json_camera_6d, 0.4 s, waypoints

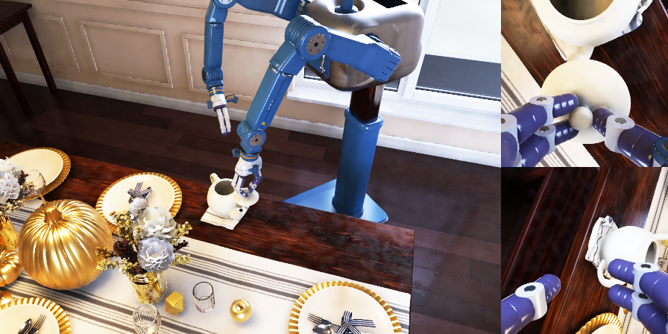R -103 -145 1708, 22 98 -3, 16 -7 -99, 38, tips 0 -28 145, 12 27 146, -12 27 146. L -12 80 1429, -6 77 64, 81 -33 48, 8, tips 0 13 144, 12 -13 146, -12 -12 145. Camera 1220, -2 -73 -68
{"right": {"position": [-0.103, -0.145, 1.708], "rotation": [0.963, -0.211, 0.169, 0.157, -0.069, -0.985], "gripper": 0.038, "thumb": [0.000, -0.028, 0.145], "index": [0.012, 0.027, 0.146], "middle": [-0.012, 0.027, 0.146]}, "left": {"position": [-0.012, 0.080, 1.429], "rotation": [-0.580, -0.546, 0.605, 0.812, -0.332, 0.480], "gripper": 0.008, "thumb": [0.000, 0.013, 0.144], "index": [0.012, -0.013, 0.146], "middle": [-0.012, -0.012, 0.145]}}

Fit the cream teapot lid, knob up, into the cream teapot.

{"right": {"position": [-0.103, -0.145, 1.708], "rotation": [0.963, -0.210, 0.169, 0.158, -0.070, -0.985], "gripper": 0.038, "thumb": [0.000, -0.028, 0.145], "index": [0.012, 0.027, 0.146], "middle": [-0.012, 0.027, 0.146]}, "left": {"position": [-0.051, 0.019, 1.500], "rotation": [-0.578, -0.552, 0.600, 0.813, -0.333, 0.478], "gripper": 0.000, "thumb": [0.000, -0.004, 0.136], "index": [0.012, 0.003, 0.139], "middle": [-0.012, 0.000, 0.140]}}
